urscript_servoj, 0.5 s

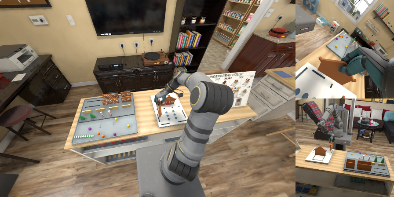R joints 35 22 20 103 31 74 -115, 415 -6 1013, -10 5 -99, 4 100 5, 2, tips 12 30 104, 20 44 105, 5 45 105. Torso joints 585. Base. Camera 16 145 1554, 64 -11 -76, -17 -98 0
servoj([0.6152, 0.3792, 0.3553, 1.8046, 0.5475, 1.2931, -2.0031])
rq_move(248)
set_thumb([0.012, 0.030, 0.104])
set_index([0.020, 0.044, 0.105])
set_middle([0.005, 0.045, 0.105])
set_torso([0.585])
set_base([0.000, 0.000, 0.0000])

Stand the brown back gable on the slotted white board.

servoj([0.6127, 0.3895, 0.2828, 1.6498, 0.7231, 1.1665, -1.5268])
rq_move(255)
set_thumb([0.014, 0.043, 0.099])
set_index([0.018, 0.037, 0.103])
set_middle([0.005, 0.040, 0.102])
